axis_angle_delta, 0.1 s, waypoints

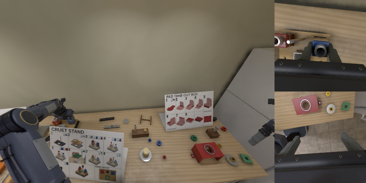R 253 -535 339, 0 0 -100, 0 -100 0, 110. L 572 533 102, 31 9 -95, 11 -99 -6, 40. Base. Camera 60 -1 743, 80 -1 -60, -1 -100 0

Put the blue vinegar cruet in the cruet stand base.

right position: 0.0 -0.1 0.0; rotation: 0.23 -0.97 0.00 0.1
left position: 0.0 -0.1 -0.1; rotation: -0.64 0.75 -0.18 0.1; gripper: 3.0
base: 0.0 0.0 0.0
